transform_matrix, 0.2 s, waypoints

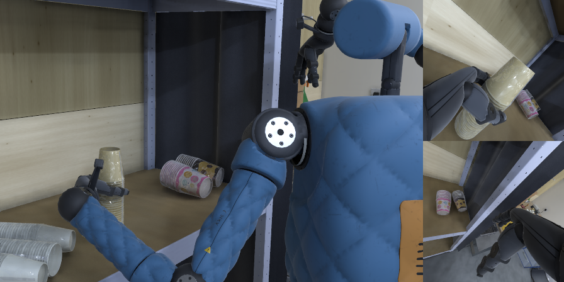R 469 24 388, 0 0 -100, 100 0 0, 96, tips 17 -13 122, 29 106 123, 6 107 125, -18 107 121. L 357 566 126, 66 -71 -26, -74 -67 -4, 59, tips 17 -7 124, 27 -81 125, 6 -83 125, -16 -84 121. Camera -827 560 481, 96 -20 -19, -20 -98 3
right matrix: -0.001 1.000 0.000 0.469 1.000 0.001 0.000 0.024 0.000 0.000 -1.000 0.388; gripper: 0.096; thumb: 0.017 -0.013 0.122; index: 0.029 0.106 0.123; middle: 0.006 0.107 0.125; ring: -0.018 0.107 0.121
left matrix: 0.142 -0.738 0.660 0.357 -0.217 -0.674 -0.706 0.566 0.966 -0.043 -0.256 0.126; gripper: 0.059; thumb: 0.017 -0.007 0.124; index: 0.027 -0.081 0.125; middle: 0.006 -0.083 0.125; ring: -0.016 -0.084 0.121

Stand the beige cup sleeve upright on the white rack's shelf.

right matrix: -0.001 1.000 -0.001 0.468 1.000 0.001 -0.001 0.025 -0.001 -0.001 -1.000 0.389
left matrix: 0.141 -0.734 0.664 0.353 -0.192 -0.679 -0.709 0.567 0.971 -0.028 -0.237 0.104; gripper: 0.045; thumb: 0.019 -0.037 0.120; index: 0.026 -0.063 0.122; middle: 0.006 -0.074 0.122; ring: -0.016 -0.080 0.121
